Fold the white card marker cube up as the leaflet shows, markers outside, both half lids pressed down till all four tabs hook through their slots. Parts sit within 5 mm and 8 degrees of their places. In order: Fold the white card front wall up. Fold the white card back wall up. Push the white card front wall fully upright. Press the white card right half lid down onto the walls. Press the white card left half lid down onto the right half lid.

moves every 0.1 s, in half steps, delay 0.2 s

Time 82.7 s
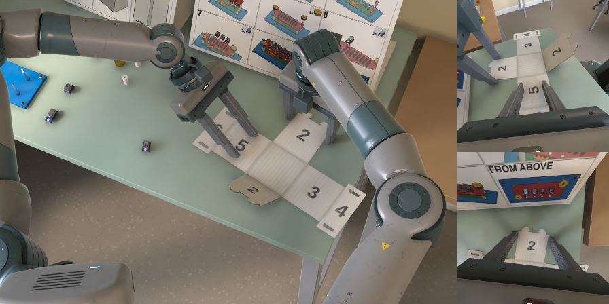C564 R518829420500600500579500439089e546755340 L484827410553574459438500421050e366757429

R500502497500500500497
hold
R500502497500500500497
hold
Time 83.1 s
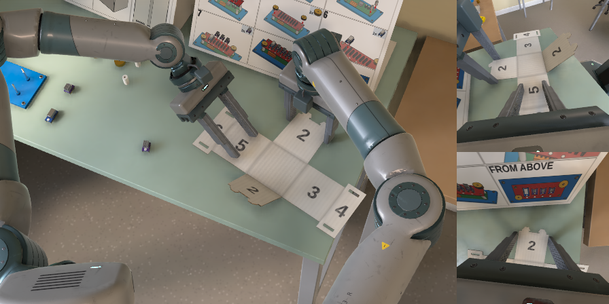C564 R518829421500600500579500439083e546755340 L484827410553574459438500421050e366757429

hold
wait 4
R500500497498500504500
R500500497493500507500
R498500497486500512500
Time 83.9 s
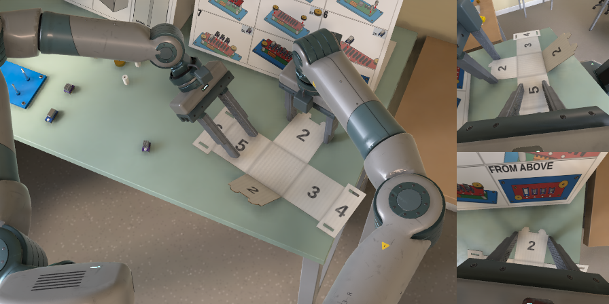C564 R518830421500600500580500439081e546755340 L484827410553574459438500421050e366757429

R498500497482500515500
R499498496478500518500
R500498497477500519500
R500498497478500518500
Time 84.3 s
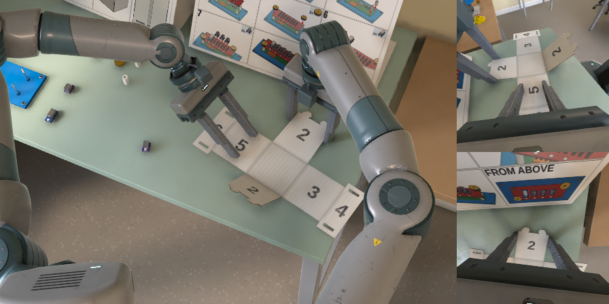C564 R518829420493599490580500440081e541758344 L484827410553574459438500421050e366757429

R502500499480500517500
R500500500483500514500
R499500498486500512500
R498500497 L498504497
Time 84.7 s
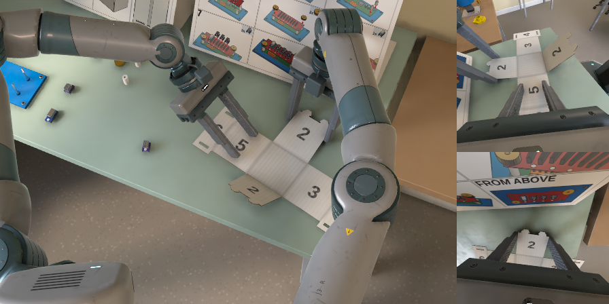C564 R518829421482596477580500440081e527761351 L484827410553574459438500421050e366757429

R497500495
hold
hold
R498500494500500500497
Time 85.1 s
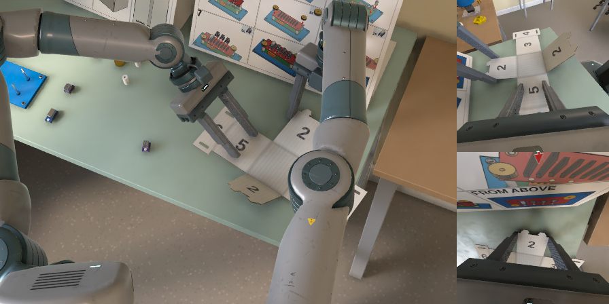C564 R518829421480594473580500440080e516763354 L484827410553574459438500421050e366757429

R498500494501500502496
R498500494501500502508
hold
hold
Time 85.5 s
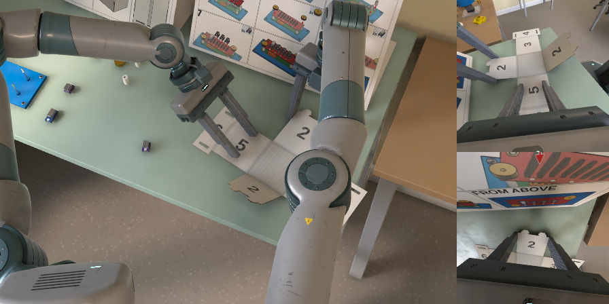C564 R518828421480594473580500440080e514763355 L484827410553574459438500421050e366757429

R499498496505500497500
R498492494508500494500
R499488491513500491500
R498482490516500491500
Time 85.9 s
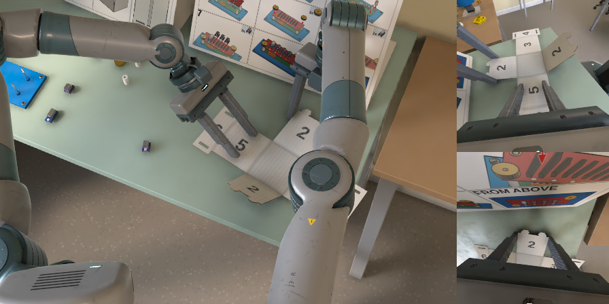C564 R518828421482595475580499440080e521762353 L484827410553574459439500421050e366757429

R498478490518500487500
R496476491520500486500
R496476491520500483500
R496476491523500484500
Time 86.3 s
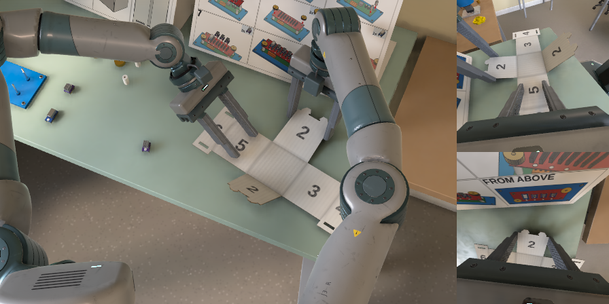C564 R517826420489598485580500440080e538757346 L484827410553574458438500421050e366757429

R496476491525500483500
R495476489526500482500e542460466
R494476487525500480500
R492476486527500479500
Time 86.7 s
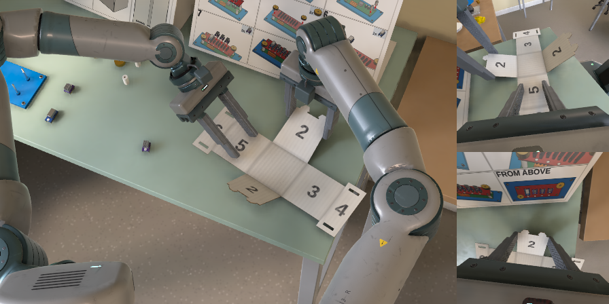C564 R517822419499600500580500439080e547751339 L484827410553574458438500422050e366757429

R491476484527500479500
R490476482528500478500
R486476480527500479500
R485478479525500480500
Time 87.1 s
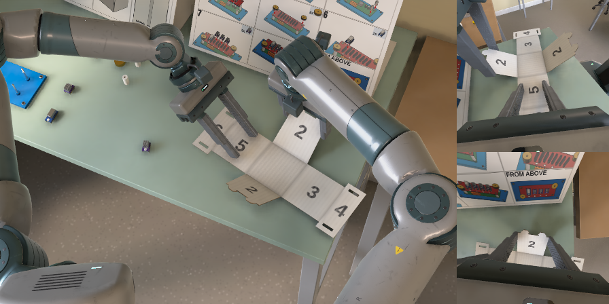C564 R515818417512598517579500439080e552743334 L484827410553574458438500422050e366757429

R483478480522500482500
R485480482518500485500
R483482480515500487500
R484486477514498488500
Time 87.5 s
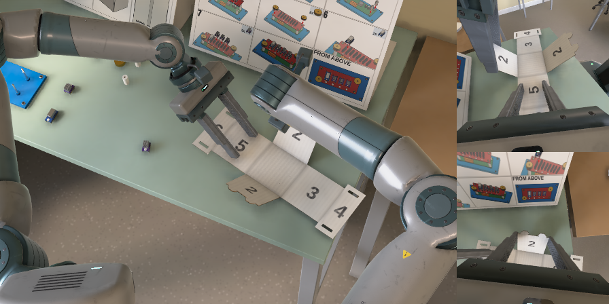C564 R513815414523592531579500439080e553737331 L484827410553574458438500422050e366757429

R484486477513500491500
R486488476511500492500
R484492477511500492500
R486494476510500493497
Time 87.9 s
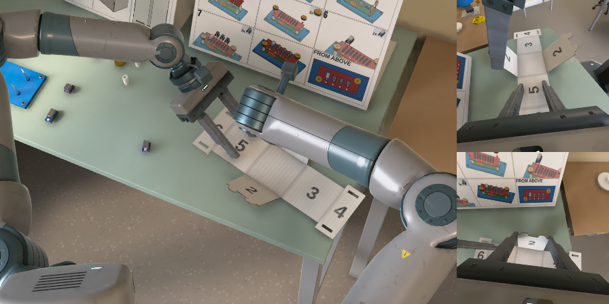C564 R510813411529588539579500439078e553734330 L484827410553574458438500422050e366757429

R485494479510500493500
R486494480508500494500
R487496482507500493500
R487498482505500494500
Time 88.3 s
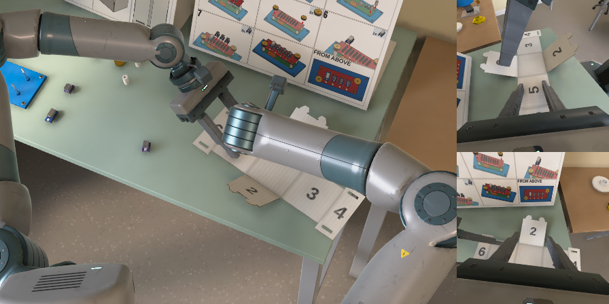C564 R508812408532584543580501439075e553732330 L484827410553574458438500422050e366757429

R487500482507500495500
R489502484505500497503
R490502485505500497500
R491502487503500498497
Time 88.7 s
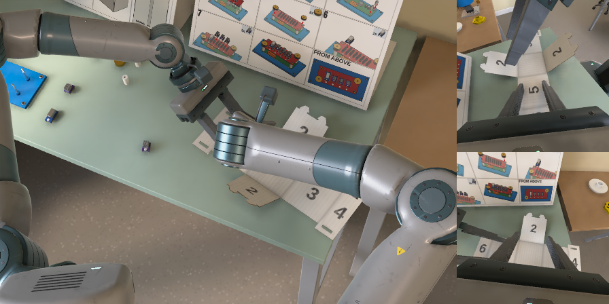C564 R506812405535581547580500440078e551731331 L484827410553574458438500422050e366757429

R492502489
R493500490502500499500
hold
hold
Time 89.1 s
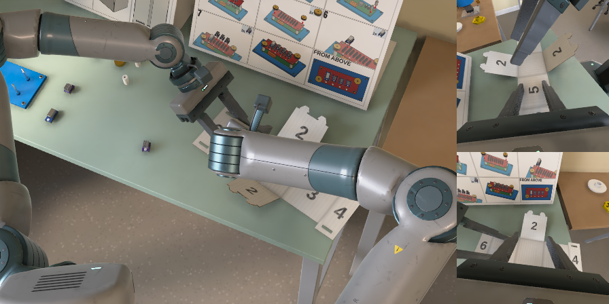C564 R504812403536580548580501440075e550731332 L484827410553574458438500422050e366757429

hold
R508500504497500502521
R515502511493500505500
R523504518490500510500
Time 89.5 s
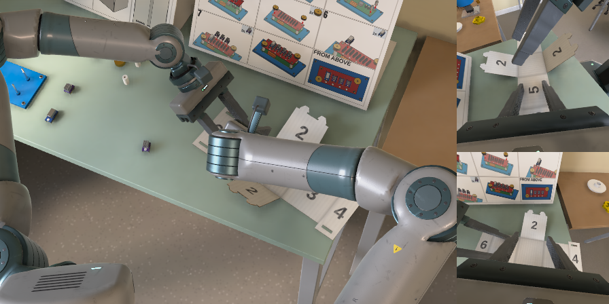C564 R504812403536580548580500440095e550731332 L484827410553574458438500422050e366757429

R525506522486500512500
R524506527483502514500
R525506532482502515500
R525506532480502517500
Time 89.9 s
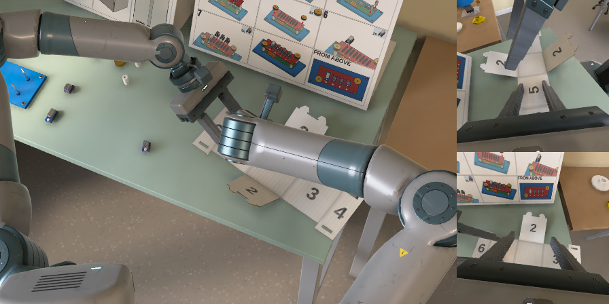C564 R508813406532584543580500439096e552733330 L484827410553574458438500422050e366757429

R528506529478500518500
R528508527478500521500
R527510528478500521500
R523512526479502519500
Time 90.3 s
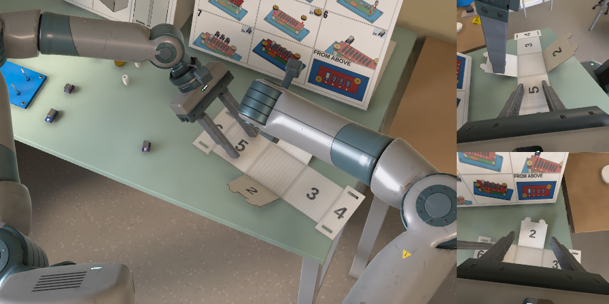C564 R512815412523593529579500439096e554737331 L484827410553574458438500422050e366757429

R519514523480500517500
R515520518482500515500
R512528514483500514500
R509530509486500512500
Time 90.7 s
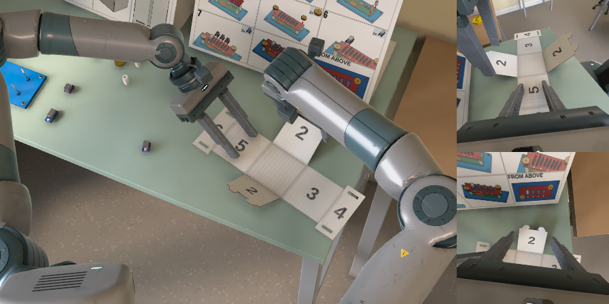C564 R516818417513598517579500438096e552742334 L484827410553574458438500421050e366757429

R505530507490500510500
R502520503
hold
hold
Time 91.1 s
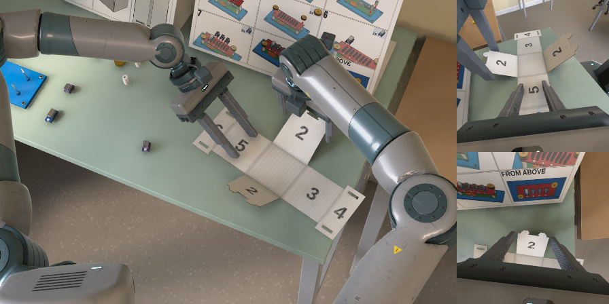C564 R517823419506599509579501438096e550747336 L484827410553574458438500421050e366757429

R500498497500500500497
hold
R500498497500500500497
hold
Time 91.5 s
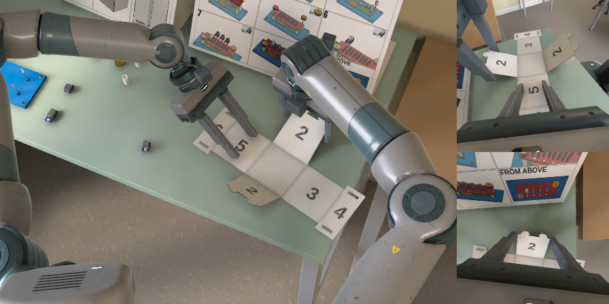C564 R517823419506599509579501438093e550748336 L484827410553574458438500421050e366757429

R502498499500500500497
hold
R500498497500500500497
hold
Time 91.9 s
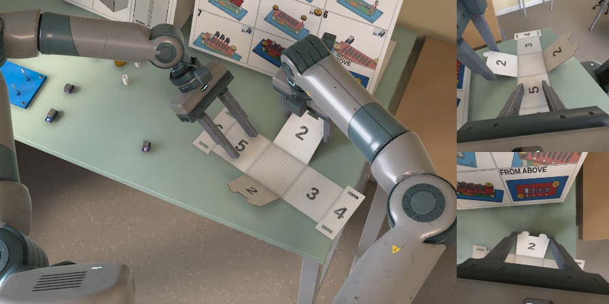C564 R517823419506599509579501438087e550748336 L484827410553574458438500421050e366757429

R500498497500500500497
hold
R502498499500500500497
hold
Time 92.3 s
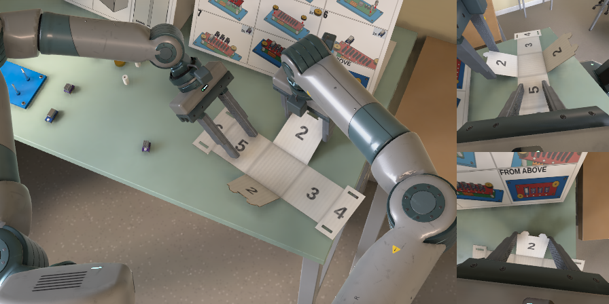C564 R517823419506599509579500438081e550748336 L484827410553574458438500421050e366757429

R499498498500500500497
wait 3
R498494497503500498500
R498490497505500497500
R495486493508500494500
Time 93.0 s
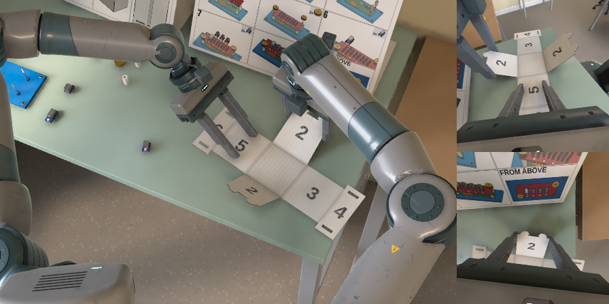C564 R517823419507599509579500438080e550748336 L484827410553574458438500421050e366757429

R494484492510500493500
R494482487511502492500
R492482486511502492500e508474490
R491480484513500491500
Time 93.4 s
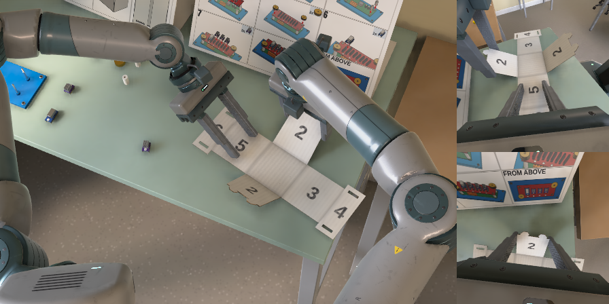C564 R516821418510599513579500438080e551746335 L484827410553574459438500421050e366757429

R490478482512500489500
R488478479514500488500
R485478479515500487500
R485480479517500486500
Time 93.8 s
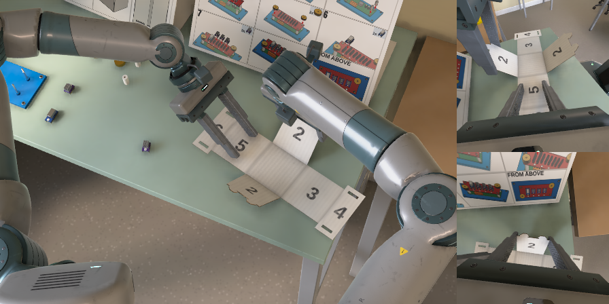C564 R514818415517596522578500438080e553739333 L484827410553574459438500421050e366757429

R484482477517500486500
R484486477517500486500
R483488473517500486500
R482490474517500486500
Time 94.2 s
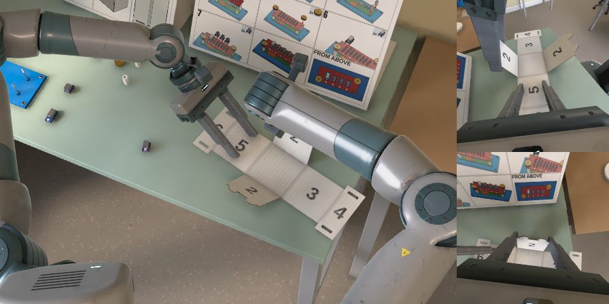C564 R512815412525591532578500438080e553735331 L484827410553574458438500421050e366757429

R482492474515498487500
R483496475515498487500
R481498477515498487500
R482500478515500487500
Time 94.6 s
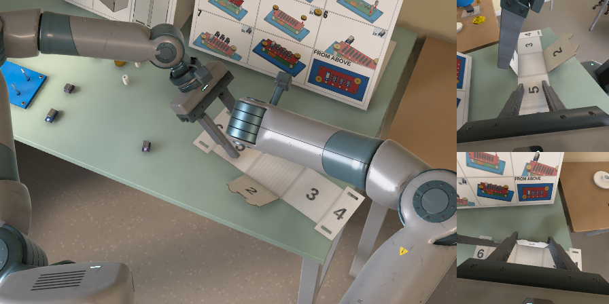C564 R509814408532586541578501438080e552732331 L484827410553574458438500421050e366757429

R483502480514500488500
R485502482512500489500e481494511
R486504483510498490500
R489504484509498491500
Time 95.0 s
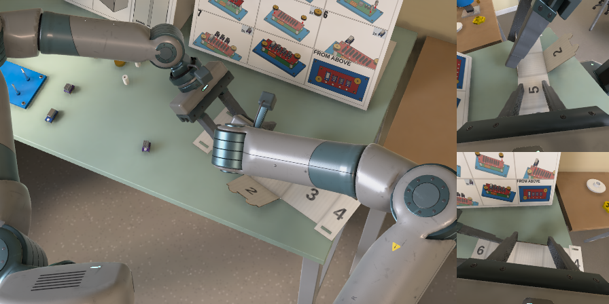C564 R506814405539578549578501438080e549731333 L484827410553574458438500421050e366757429

R492504489508498494500
hold
R499500496502500499500
hold
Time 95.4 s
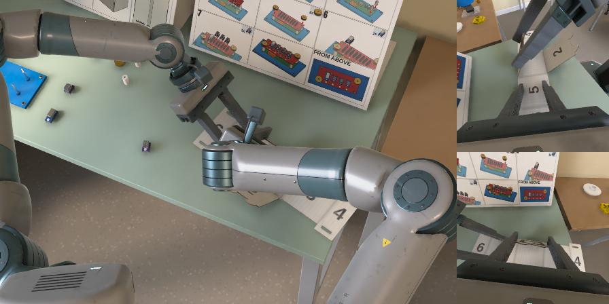C564 R505814403542574553578501438080e547730334 L484827410553574459438500421050e366757429

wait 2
L499500498500500500500
L499496496499500498500
L498492494498500497500
L499488491497500495540
L499488488495500493540
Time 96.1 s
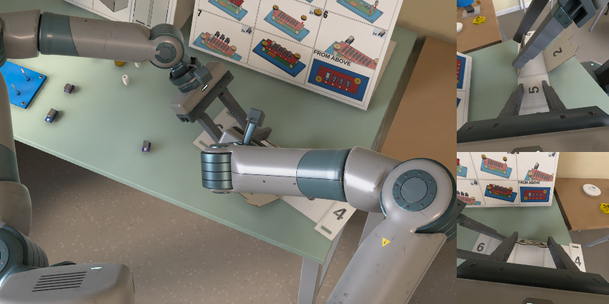C564 R505814403542574553578501438080e547730334 L484827410553574458438500421050e366757429

L501490487495500493540
L501494484495500493540
L501496484494500492500
L501496484494500492500
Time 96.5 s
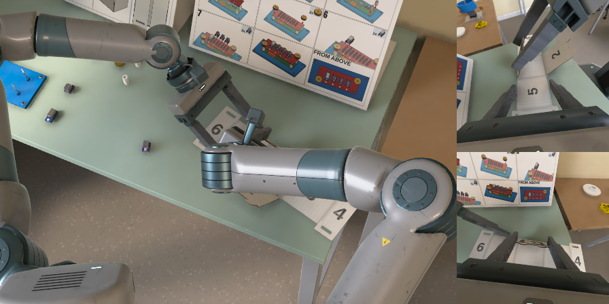C564 R505814403542574553578501438080e547730334 L484825408556571456438500421113e364759429

L500496486493500493500
L502498486493500493500
L504498485494500492500
L505500487495500493500
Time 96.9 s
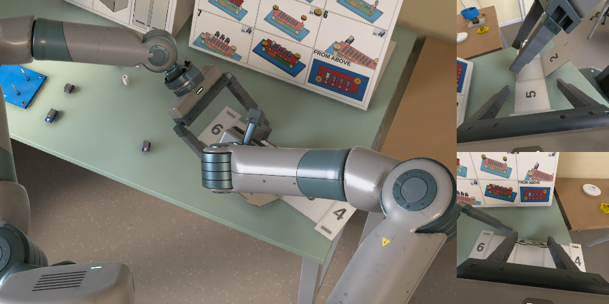C564 R505814403542574553578501438080e547730334 L484825406559566454438500421128e362762428

L506504488497500495500
L509506489498500497500
L509506489498500497500
L506504491
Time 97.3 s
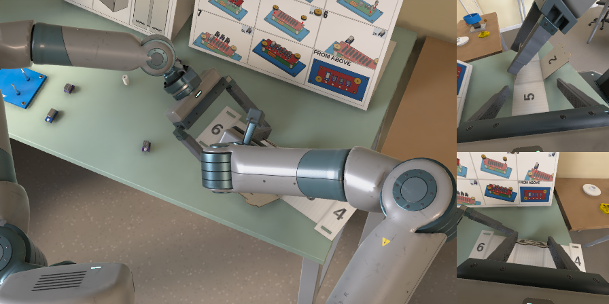C564 R505814403542574553578501438080e547730334 L485826404561563452438500421128e361764428

hold
hold
hold
L504498495
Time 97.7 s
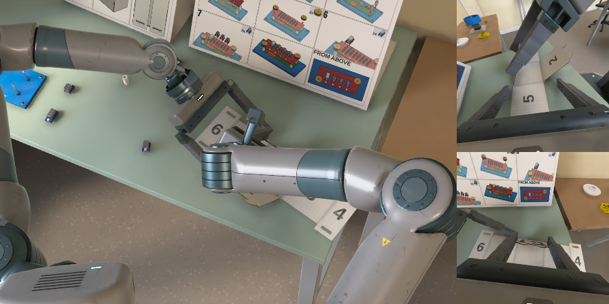C564 R505814403542574553578501438080e547730334 L486827403562562451438500421128e362765428

L507500493
L511500488
L513500484
L515500482e521494505
L516500481
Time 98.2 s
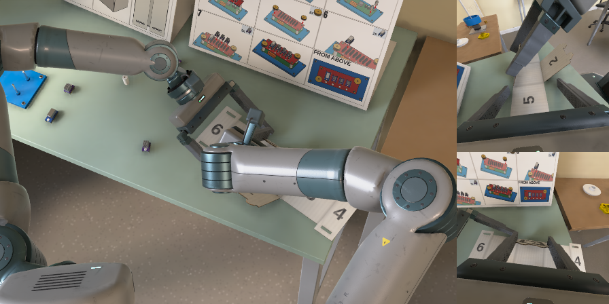C564 R505814403542574553578501438080e547730334 L487827402562562452438500421128e363765429

L516500484
L512500486
L509498491
L509498496500500500497
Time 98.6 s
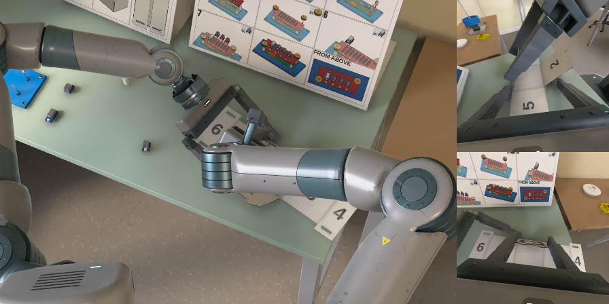C564 R505814403542574553578501438080e547730334 L490827400562562451438500421128e366764429

L510498500
L511498505500500500497
L511498505
L510498503500500500497
